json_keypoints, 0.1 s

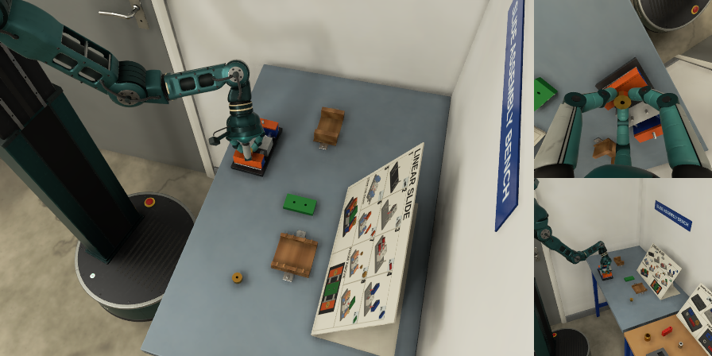R 489 225 72, 0 0 -100, -58 82 0, 20, tips 0 -19 152, 16 9 151, -16 9 152. Base. Camera 972 -387 1128, -31 44 -84, 87 49 -6
{"arm": {"points": [488.8, 225.0, 191.5, 500.4, 208.8, 71.5, 477.1, 241.8, 71.6], "thumb": [0.0, -19.3, 151.6], "index": [15.5, 8.9, 151.4], "middle": [-15.7, 9.1, 152.1]}, "base": [0.0, 0.0, 0.000]}

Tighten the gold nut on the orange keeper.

{"arm": {"points": [488.8, 225.1, 192.3, 490.4, 212.6, 72.3, 487.3, 238.0, 72.4], "thumb": [0.0, -8.7, 146.3], "index": [2.6, 1.0, 144.2], "middle": [-0.3, 0.1, 143.6]}, "base": [-0.2, 0.0, 0.000]}
